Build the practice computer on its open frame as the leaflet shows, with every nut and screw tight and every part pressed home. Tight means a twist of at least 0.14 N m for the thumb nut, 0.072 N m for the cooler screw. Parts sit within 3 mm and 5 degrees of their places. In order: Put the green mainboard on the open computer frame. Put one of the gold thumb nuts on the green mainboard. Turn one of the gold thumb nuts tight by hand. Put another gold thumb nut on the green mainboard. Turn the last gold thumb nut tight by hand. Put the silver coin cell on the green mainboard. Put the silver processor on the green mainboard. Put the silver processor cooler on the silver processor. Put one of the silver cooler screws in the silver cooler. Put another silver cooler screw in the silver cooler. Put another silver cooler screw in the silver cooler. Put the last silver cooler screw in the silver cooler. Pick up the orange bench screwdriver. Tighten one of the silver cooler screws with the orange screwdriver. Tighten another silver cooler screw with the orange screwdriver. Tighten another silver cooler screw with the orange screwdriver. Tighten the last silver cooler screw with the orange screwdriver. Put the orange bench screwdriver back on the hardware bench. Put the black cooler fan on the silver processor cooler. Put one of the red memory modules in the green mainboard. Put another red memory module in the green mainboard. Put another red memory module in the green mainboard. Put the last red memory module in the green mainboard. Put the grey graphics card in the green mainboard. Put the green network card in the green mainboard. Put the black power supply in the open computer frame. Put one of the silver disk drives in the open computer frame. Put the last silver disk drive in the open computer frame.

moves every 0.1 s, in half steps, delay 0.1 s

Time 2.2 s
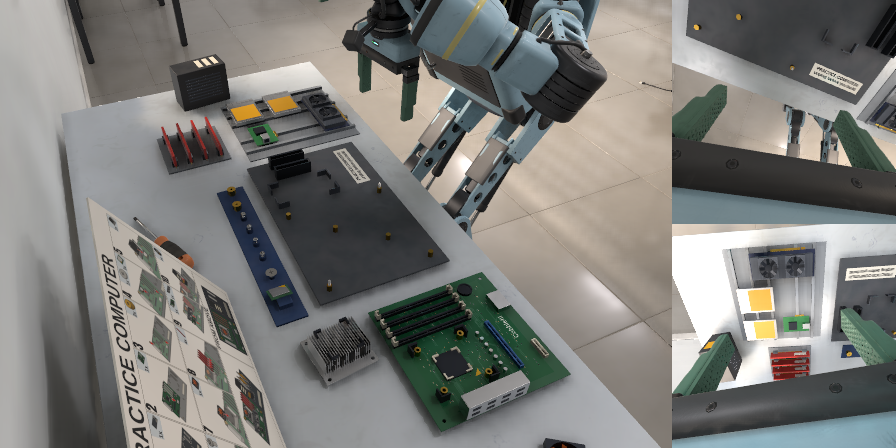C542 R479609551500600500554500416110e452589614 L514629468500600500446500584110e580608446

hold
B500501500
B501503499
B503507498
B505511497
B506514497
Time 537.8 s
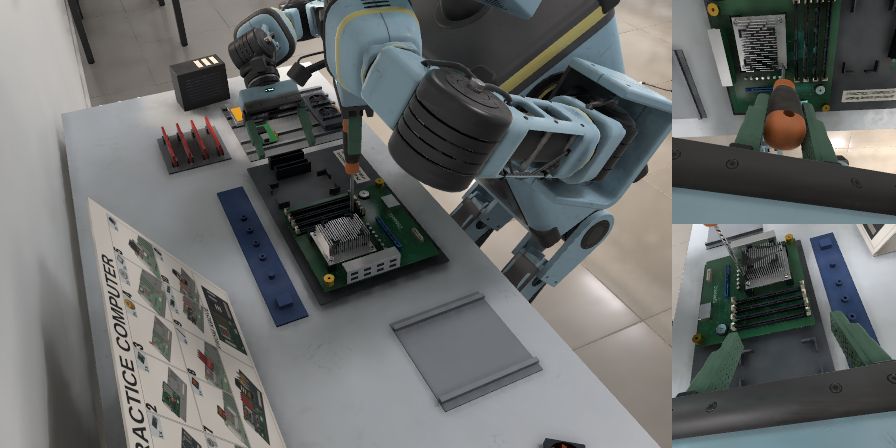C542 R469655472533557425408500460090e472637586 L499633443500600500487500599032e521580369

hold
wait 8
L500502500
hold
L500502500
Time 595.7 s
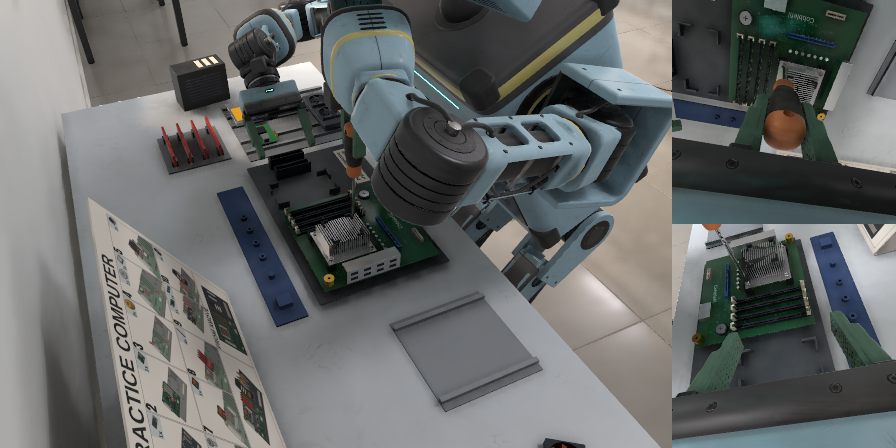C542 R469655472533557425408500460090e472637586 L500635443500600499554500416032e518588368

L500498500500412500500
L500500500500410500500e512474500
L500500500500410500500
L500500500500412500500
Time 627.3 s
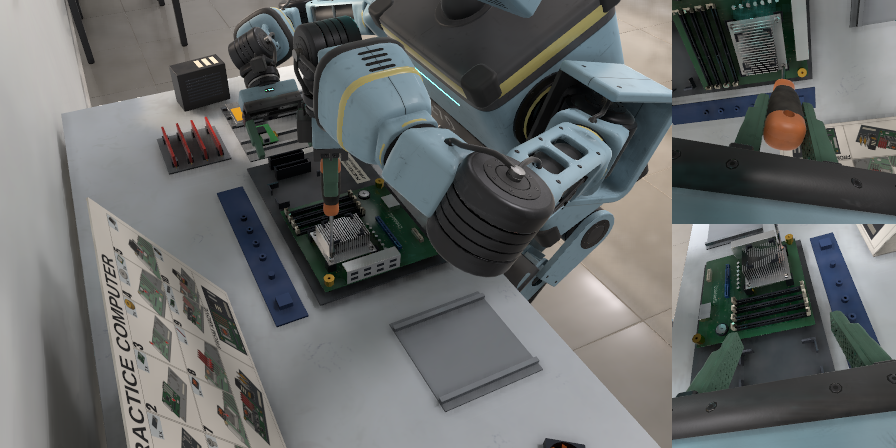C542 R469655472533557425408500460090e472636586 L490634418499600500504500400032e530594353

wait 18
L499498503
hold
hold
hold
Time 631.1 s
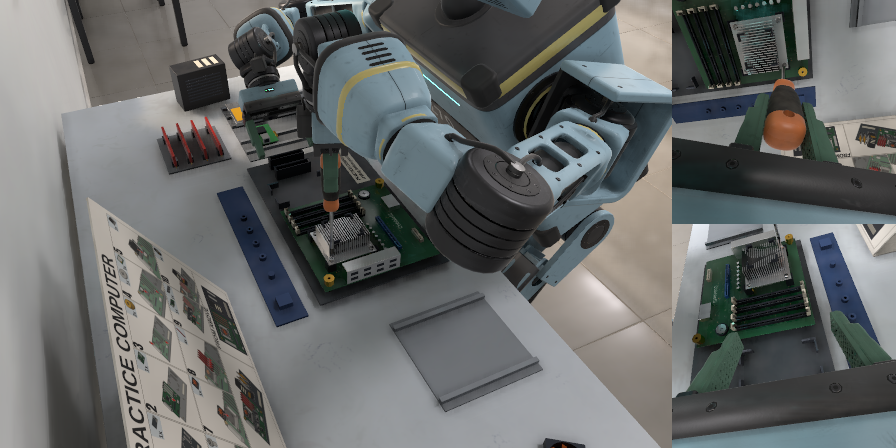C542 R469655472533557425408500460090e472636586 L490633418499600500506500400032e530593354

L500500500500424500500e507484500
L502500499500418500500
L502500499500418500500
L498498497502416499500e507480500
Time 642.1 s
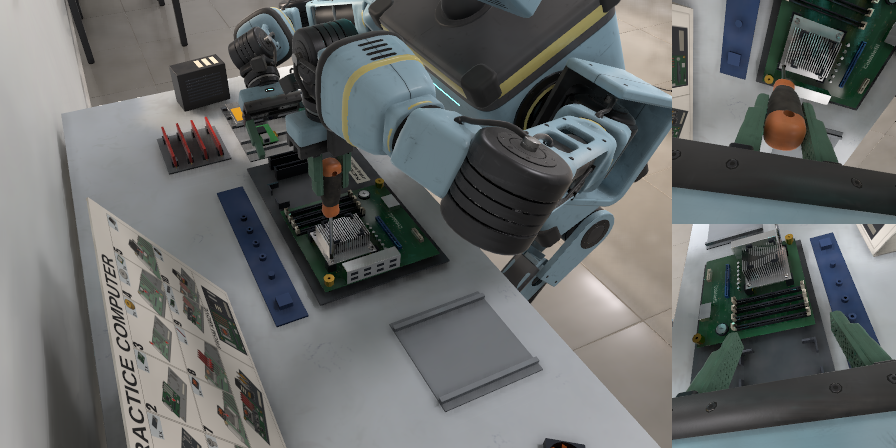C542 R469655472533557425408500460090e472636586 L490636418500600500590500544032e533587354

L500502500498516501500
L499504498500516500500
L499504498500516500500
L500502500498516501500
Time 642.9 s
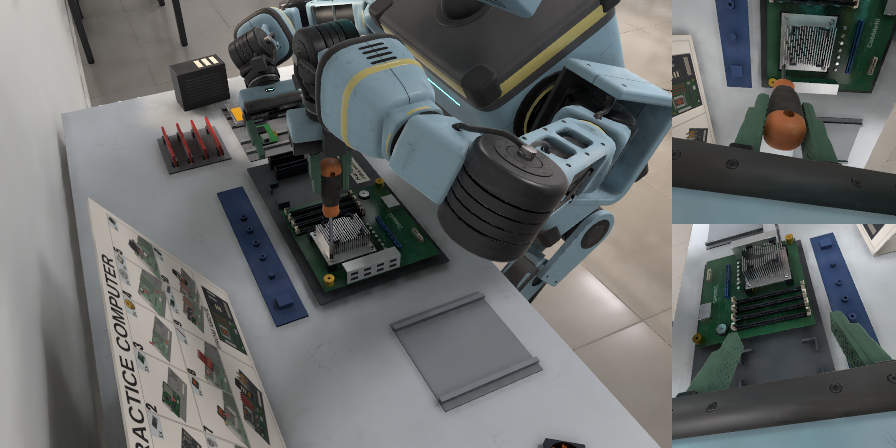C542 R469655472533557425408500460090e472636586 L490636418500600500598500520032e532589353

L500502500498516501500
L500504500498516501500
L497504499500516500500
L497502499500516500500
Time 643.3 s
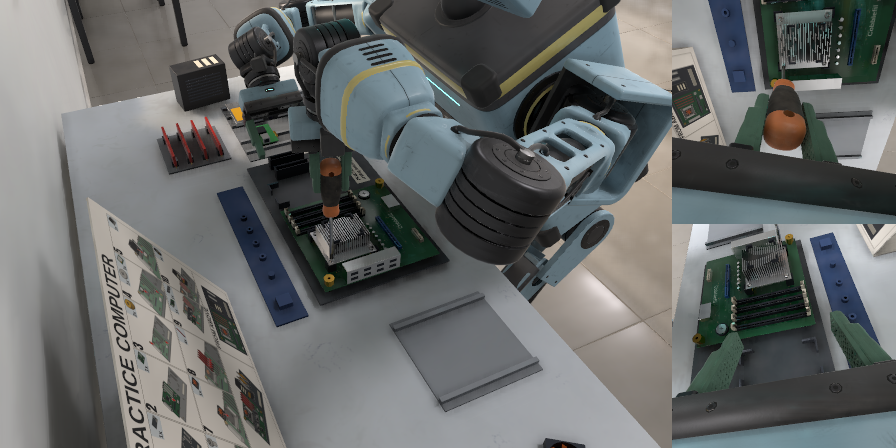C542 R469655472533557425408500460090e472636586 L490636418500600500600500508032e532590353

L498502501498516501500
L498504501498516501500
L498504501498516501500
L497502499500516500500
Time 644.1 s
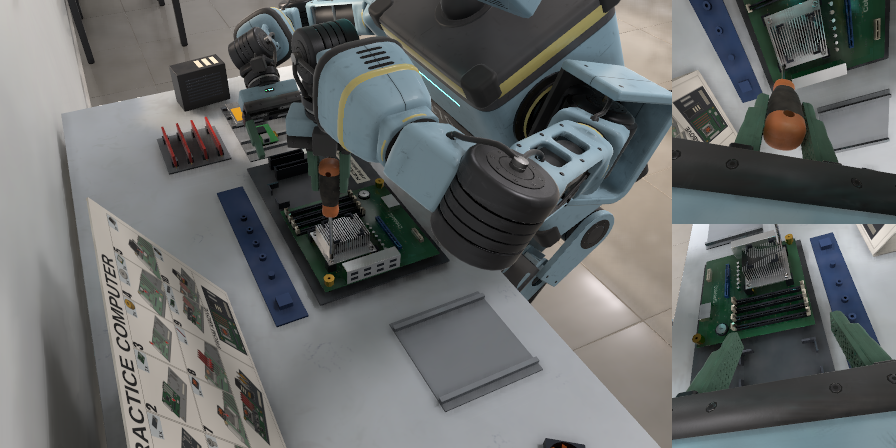C542 R469655472533557425408500460090e472636586 L490636418499600500599501484032e531592353

L498504501498516501500
L497502499500516500500
L501502497501516502500
L499502498501516502500
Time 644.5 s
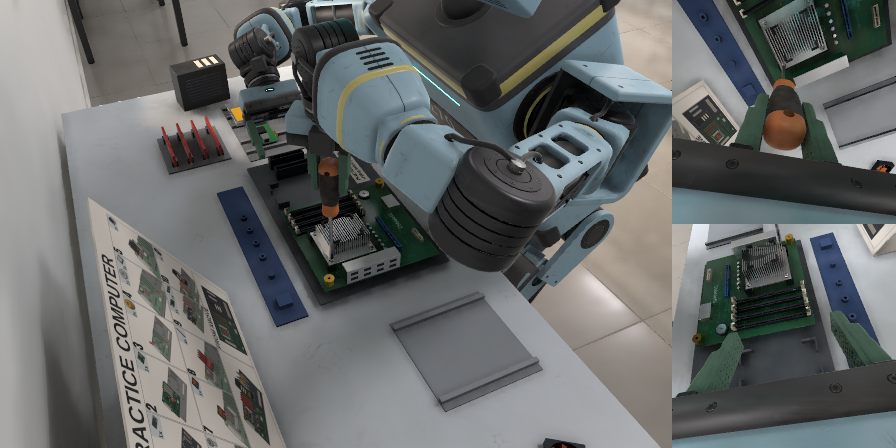C542 R469655472533557425408500460090e472636586 L490636418499600500596500472032e531593353

L498502501498516501500
L498502501498516501500
L498504501498516501500
L499504498501516502500
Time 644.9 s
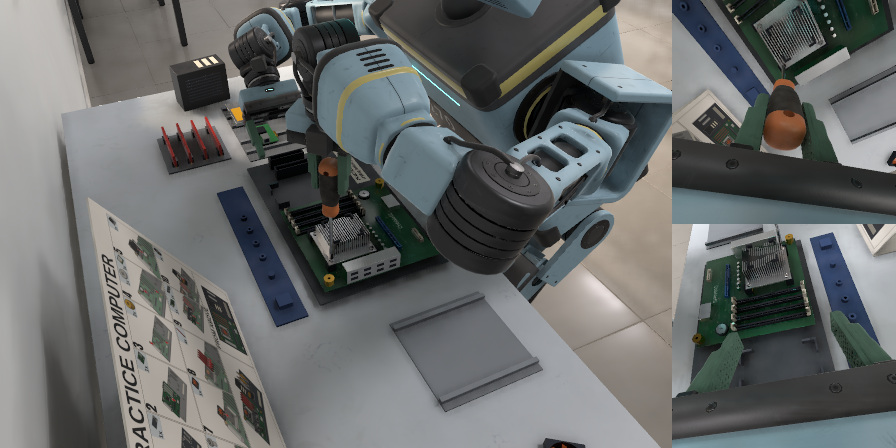C542 R469655472533557425408500460090e472636586 L490636418499600499592500460032e530594354

L499502498501516502500
L497502499500514500500
L498504501498516501500
L500502500499516503500
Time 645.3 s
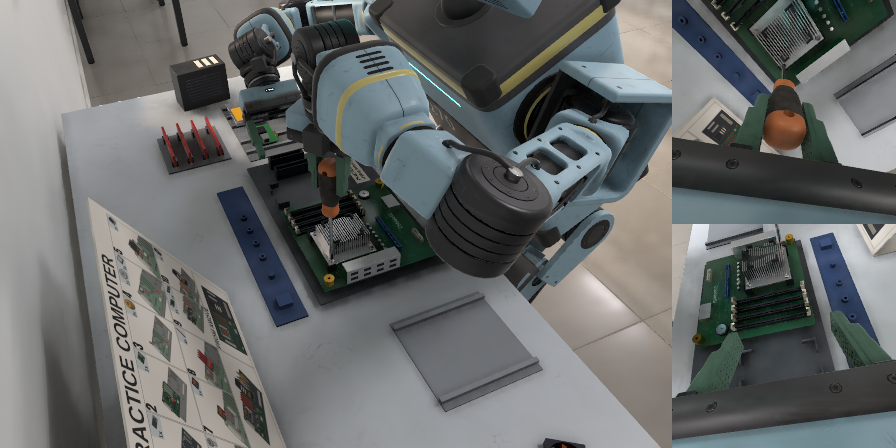C542 R469655472533557425408500460090e472636586 L490636418500600499586500449032e530594354

L499502498501516502500
L497502499500516500500
L498504501498516501500
L500502500499516503500
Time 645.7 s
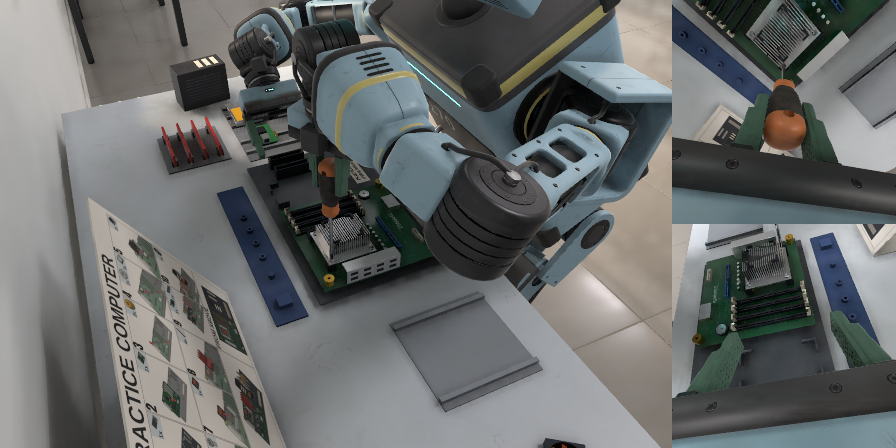C542 R469655472533557425408500460090e472636586 L490636418499600499579500439032e529595354

L499502498501516502500
L497504499500516500500
L499504503498516501500
L500502500499516503500
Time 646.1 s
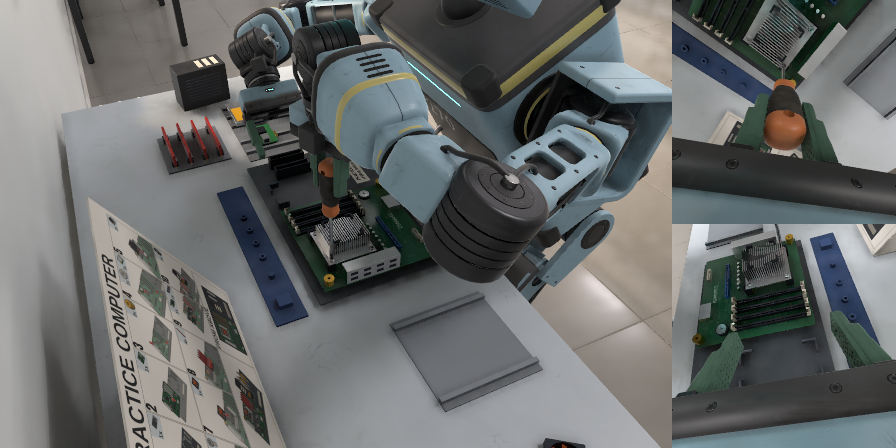C542 R469655472533557425408500460090e472636586 L490636418499600499571500430032e529596354

L499502498501516502500
L499502498501516502500
L497504499500516500500
L497502499500516500500
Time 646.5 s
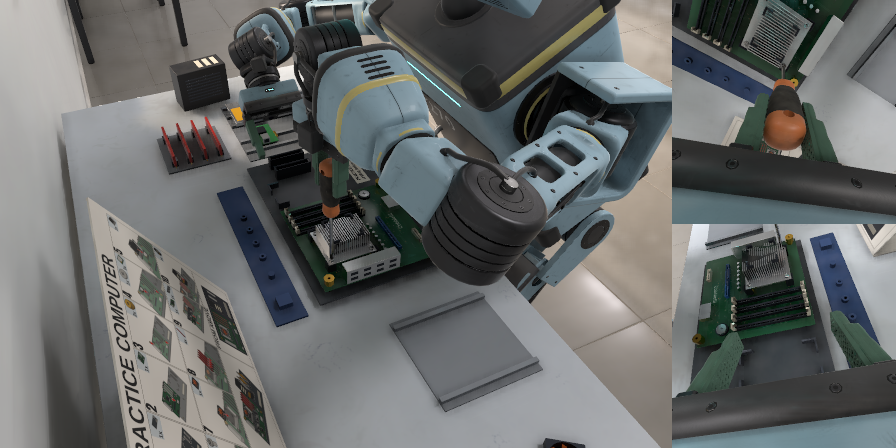C542 R469655472533557425408500460090e472636586 L490636418499600500562500422032e529597353

L500502500499516503500
L501502502499516503500
L496504500500514500500
L496502500500514500500
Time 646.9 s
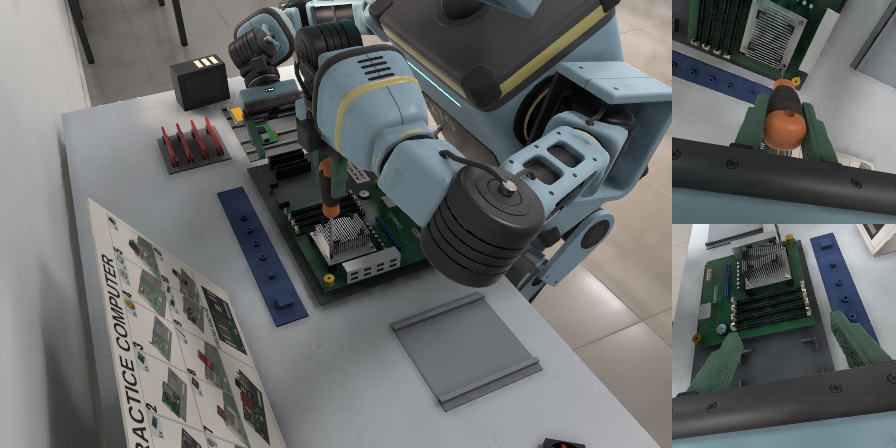C542 R470655472533557425408500460090e472636586 L490636418499600499553500415032e529598354

L499502498501516502500
L501502502499516503500
L501504502499516503500
L499502498501516502500
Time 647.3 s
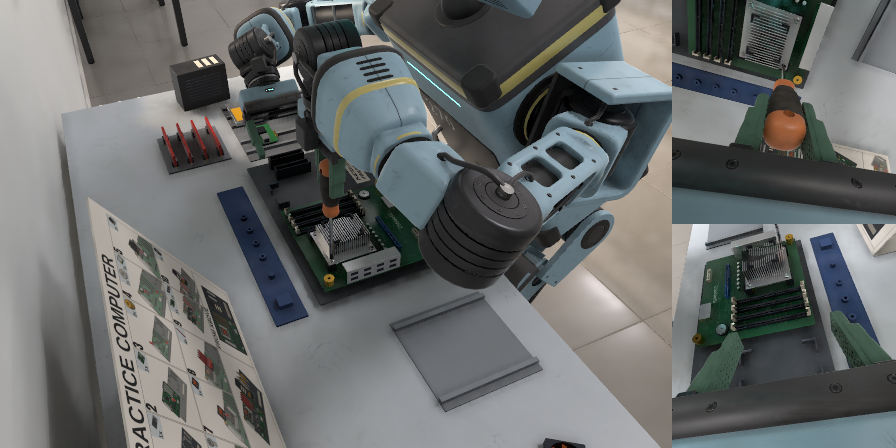C542 R469655472533557425408500460090e472636586 L490636418498600499542500409032e528599354

L499502498501516502500
L496502500500516500500
L496502500500516500500
L501502502499516503500
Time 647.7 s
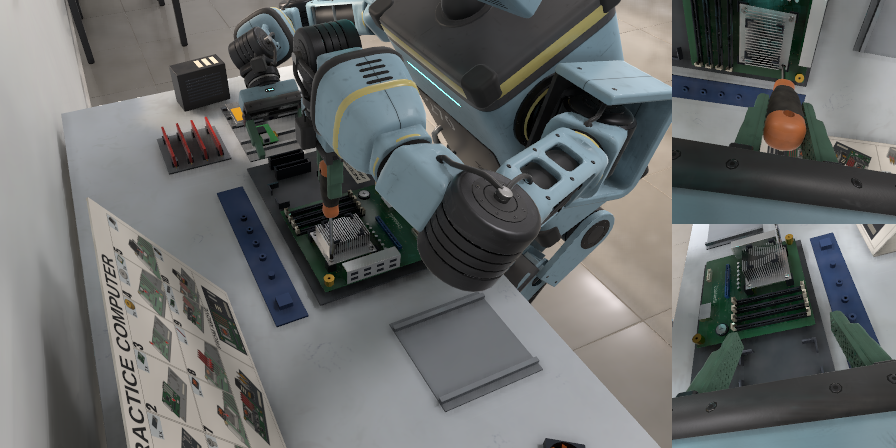C542 R469655472533557425408500460090e472636586 L490636418499600500531500405032e528600354

L501502502499516503500
L499504498501516502500
L496502500500516500500
L496502500500516500500
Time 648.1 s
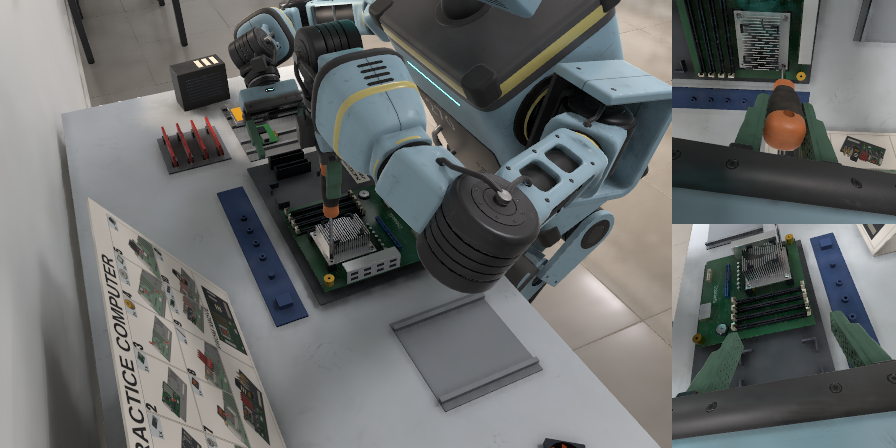C542 R469655472533557425408500460090e472636586 L490636418499600500519500402032e528600354

L499504498501516502500
L499502498501516502500
L501502502499516503500
L501502502499516503500
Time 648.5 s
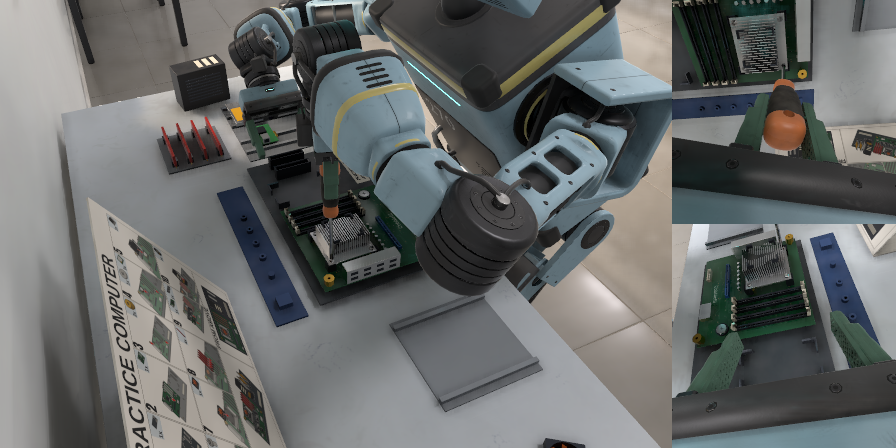C542 R469655472533557425408500460090e472636586 L490636418498600500507500400032e528601353

L499502498501516502500
L497502502500516500500
L496502500500512500500
hold
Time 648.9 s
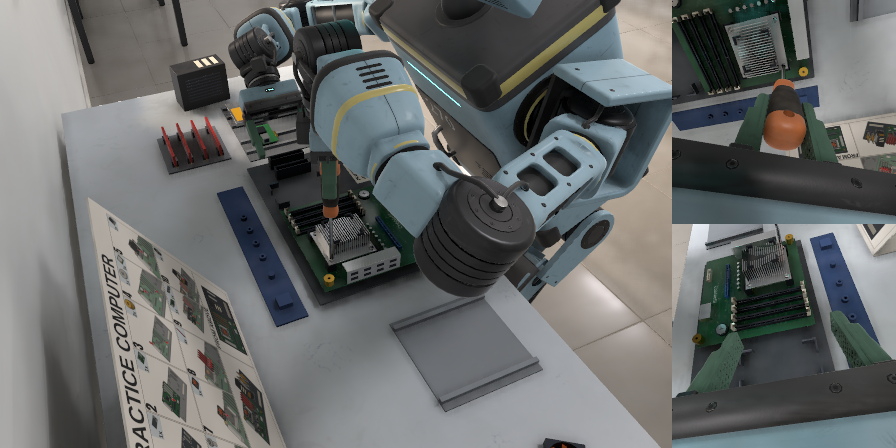C542 R469655472533557425408500460090e472636586 L490636418499600500495500400032e527602354

hold
L501502502499500503500
hold
hold
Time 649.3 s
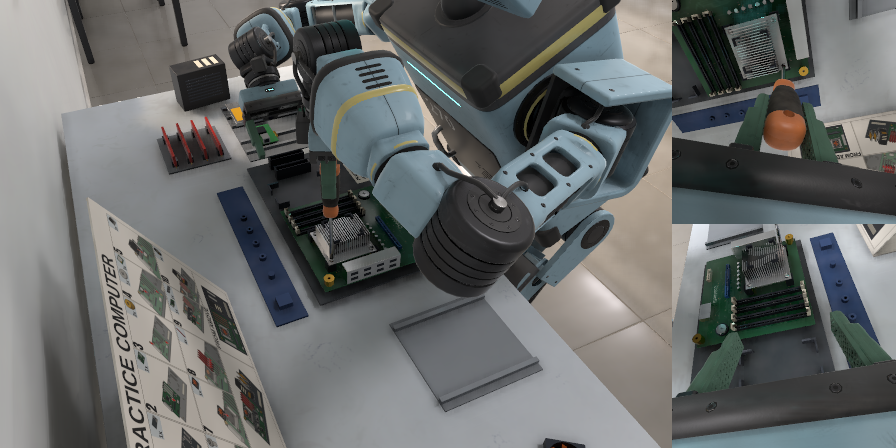C542 R469655472533557425408500460090e472636586 L490636418498600500495500400032e527602354

L500498500500500500500
L500496500
L501494502e503488501
L496492500501500497500
hold
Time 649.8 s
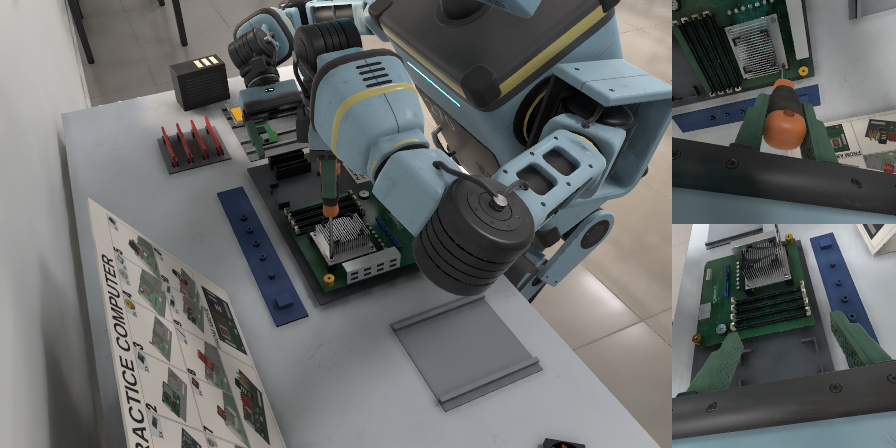C542 R469655472533557425408500460090e472636586 L490635418499600500495500400032e527600354

L500496500500500500500
hold
hold
L500500500500480500500e508480498
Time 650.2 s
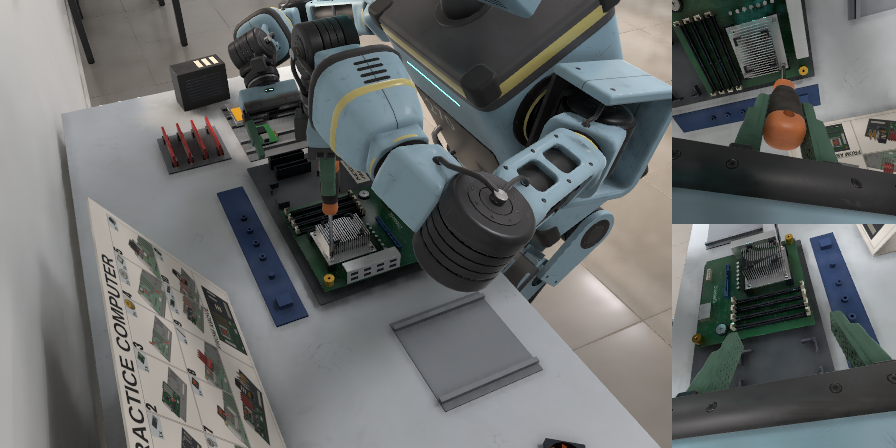C542 R469655472533557425408500460090e472636586 L490634418499600500495500400032e527600354

L500500500500446500500
L500500500500422500500e509476499
L502500499500414500500
L500498500500414500500
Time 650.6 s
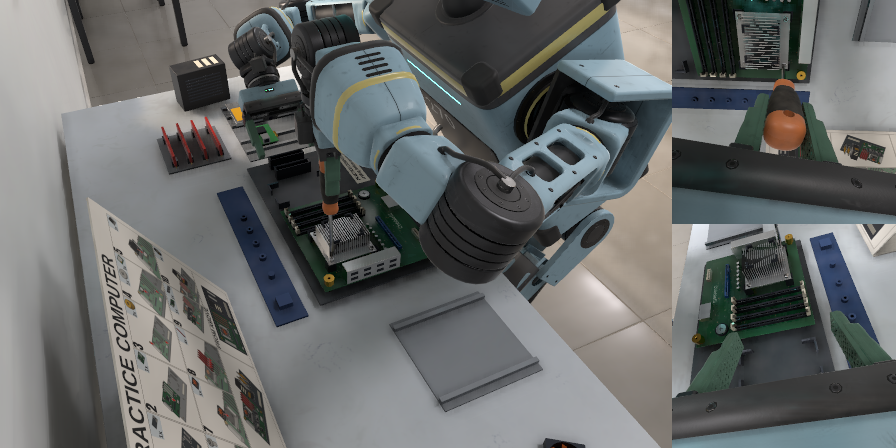C542 R469655472533557425408500460090e472637586 L490635418500600500537500407032e529595354

L501500502500416500500e505482501
L501500502500414500500
L501500497502414499500
L500500496502414499500e507484500
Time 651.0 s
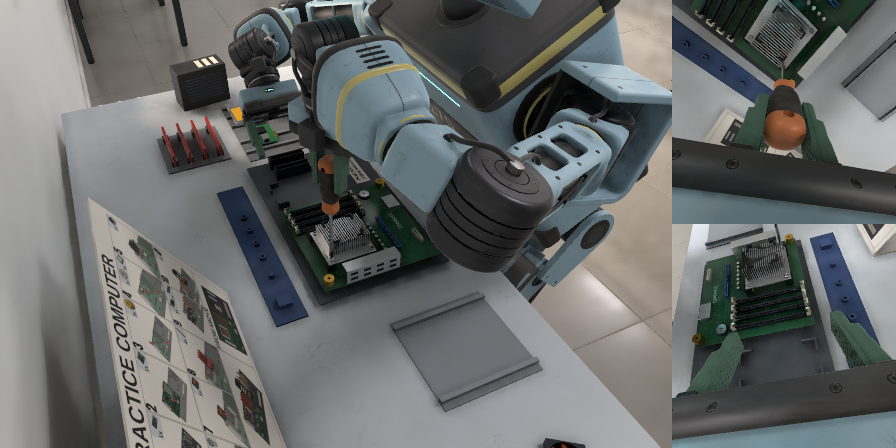C542 R469655472533557425408500460090e472637586 L490634418500600499586500449032e531592354

L498500501499414498500
L497498502499414498500
L500500500500414500500e508480502
L500500500500414500500
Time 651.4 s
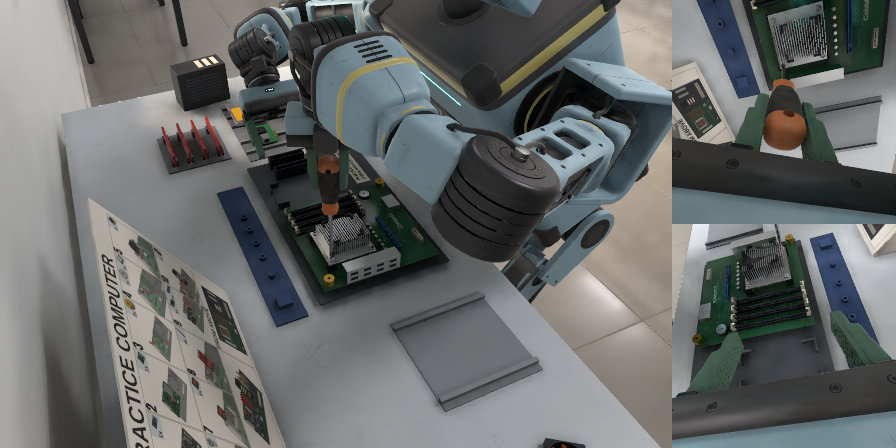C542 R469655472533557425408500460090e472636586 L490634418501600500599499512032e532588354

L500500500500416500500
L500500500500416500500
L500498500500414500500
L501498502500432500500
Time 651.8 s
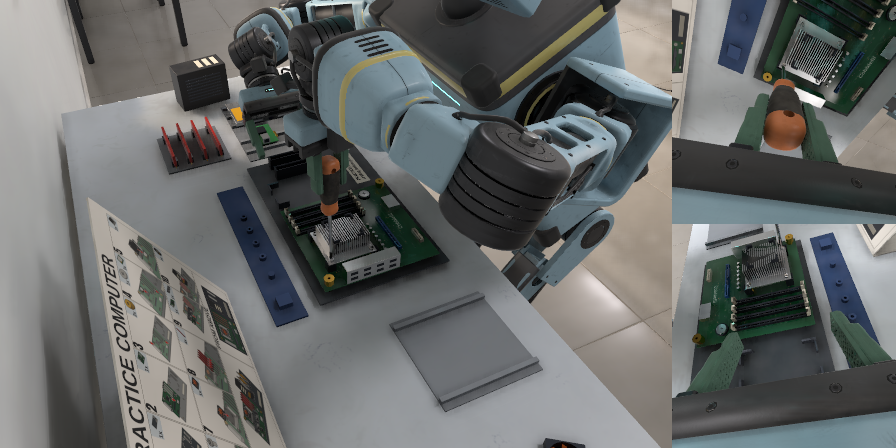C542 R469655472533557425408500460090e472636586 L490635418501600500566499575032e533585355

L500500500500468500500
L500500500
hold
hold
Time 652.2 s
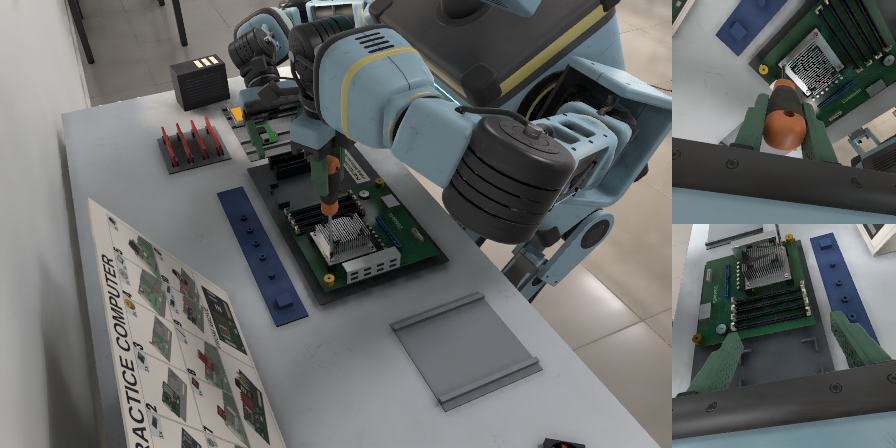C542 R469655472533557425408500460090e472636586 L490635418501600500554499584032e533584355

hold
L500500500
L500502500
L500504500
L500506500
L500506500
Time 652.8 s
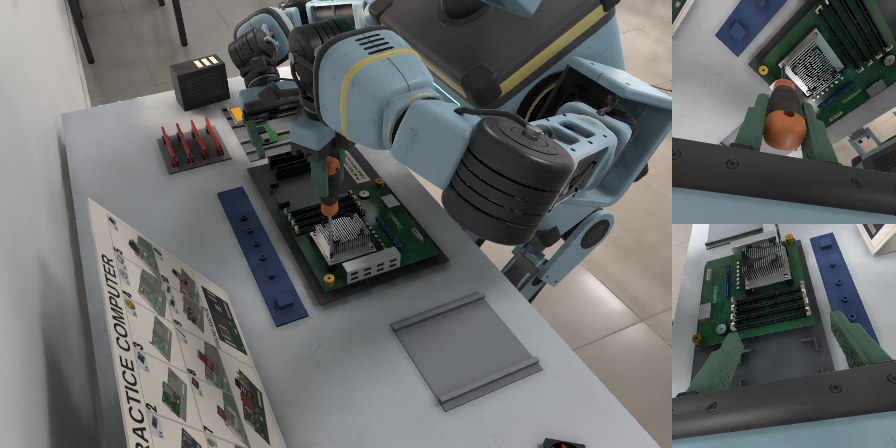C542 R469655472533557425408500460090e472636586 L490635418501600500554499584032e533585355

L500504500
L500506500
hold
hold
L500504500
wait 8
L500498500
L500496500
L500494500
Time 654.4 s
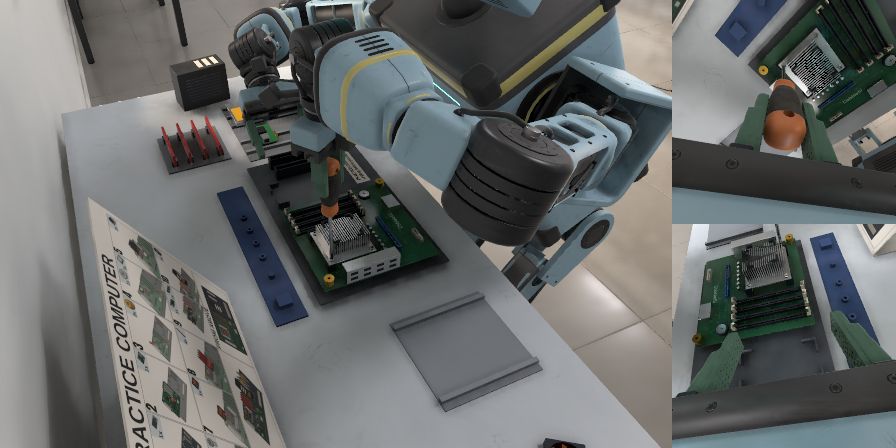C542 R469655472533557425408500460090e472636586 L490635418501600500554499584032e533585355

L500492500
hold
hold
hold
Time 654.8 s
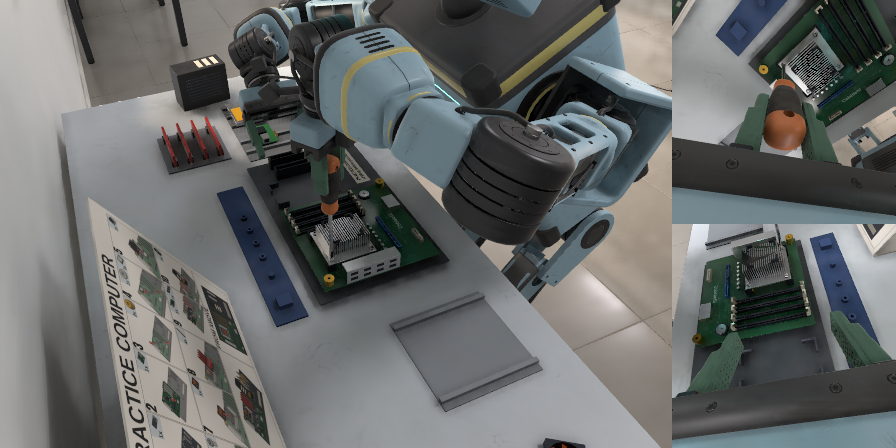C542 R469655472533557425408500460090e472636586 L490634418501600500554499584032e533584355

hold
L500498500500482500500
L500498500500450500500
L500500500500430500500
L502500499500424500500e509480504
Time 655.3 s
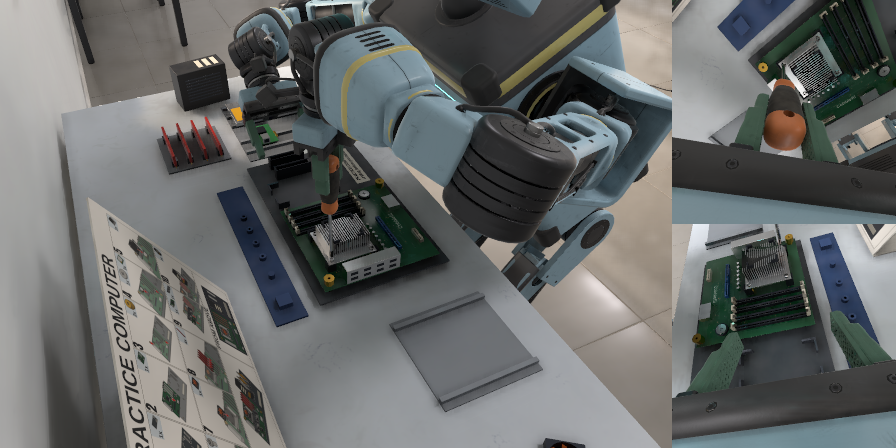C542 R469655472533557425408500460090e472636586 L490634418501600501532499595032e534583355

L500500500500440500500
L500498500500472500500
hold
hold
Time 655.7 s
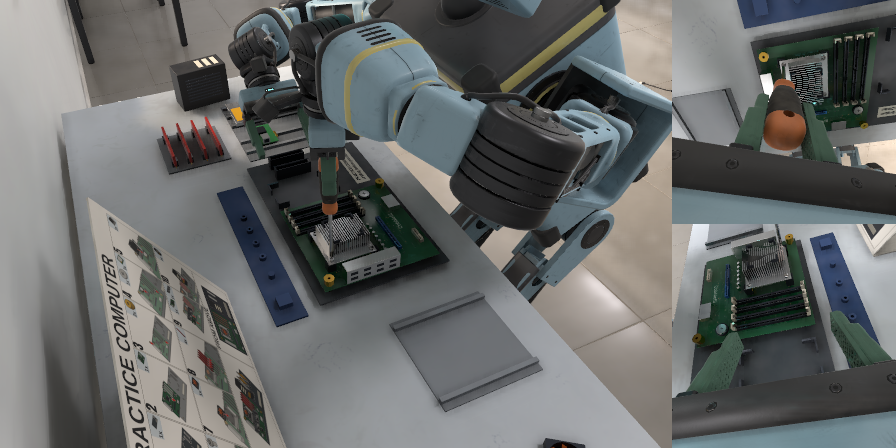C542 R469655472533557425408500460090e472636586 L490634418501600501499499600032e535581355

L500500500
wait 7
L500500500
hold
hold
hold
hold
hold
hold
L498500501
hold
hold
hold
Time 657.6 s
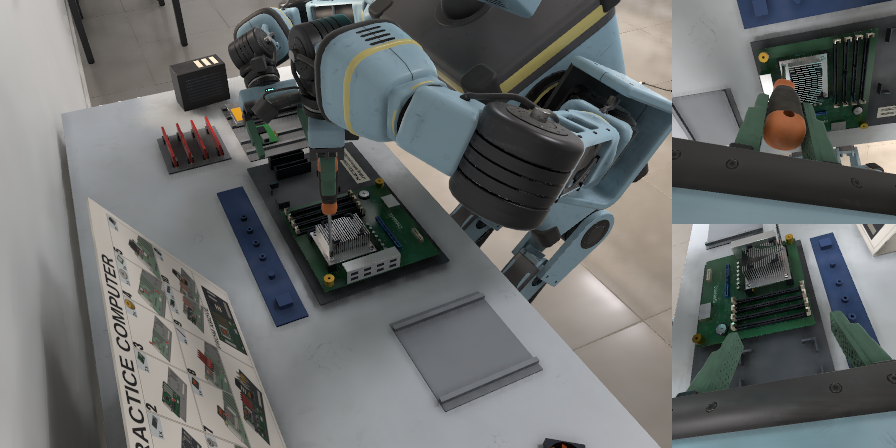C542 R469655472533557425408500460090e472636586 L489634418501600501499499600032e534581355

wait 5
L501502502
L501504502
L500506500
L500506500
L500504500
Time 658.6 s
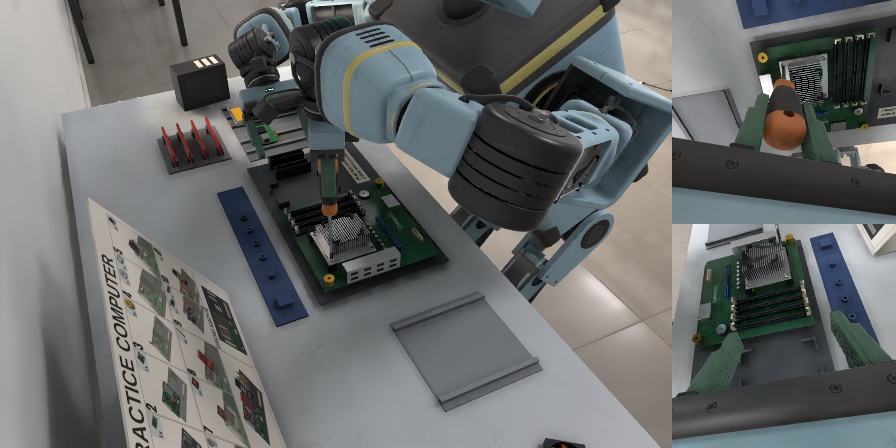C542 R469655472533557425408500460090e472636586 L490636418501600500499500600032e534581355

L500504500
L500504500
L500506500
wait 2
L500504500
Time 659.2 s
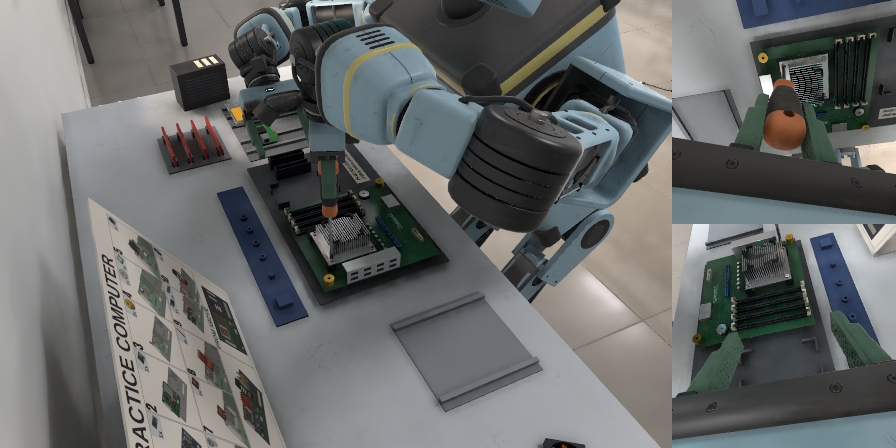C542 R469655472533557425408500460090e472636586 L490636418501600500499500600032e534582355

hold
hold
hold
hold
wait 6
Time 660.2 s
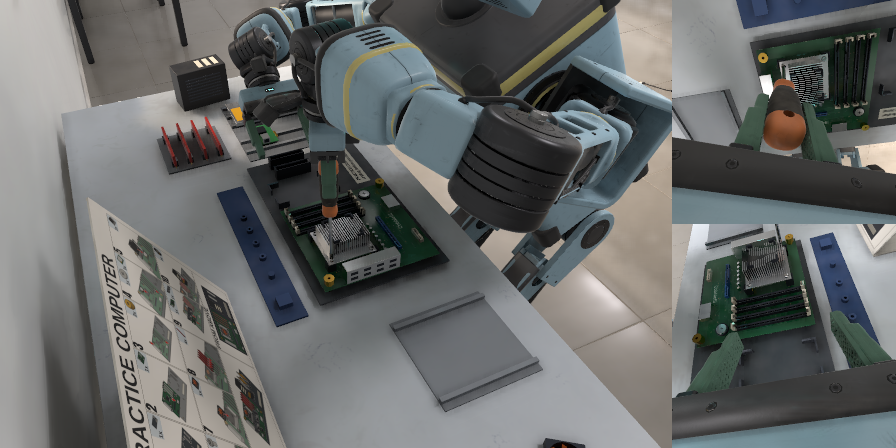C542 R469655472533557425408500460090e472636586 L490636418500600500499500600032e534582355

hold
hold
hold
L500506500
hold
L500504500
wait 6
L500506500
hold
L500508500
hold
L499508498502506499500
L499508498502520499500
L500508500500532500500
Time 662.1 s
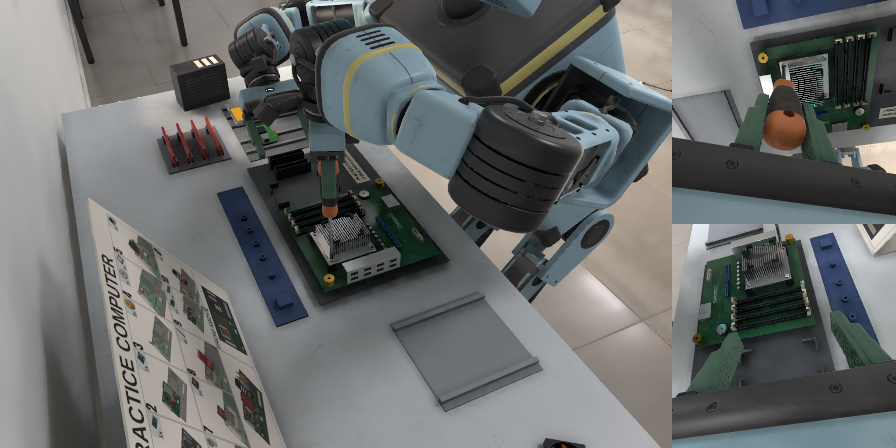C542 R469655472533557425408500460090e472636586 L490636418501600501503499600032e534582355

L500508500500536500500
L500508500500536500500
L500508500500534500500
L500508500500534500500
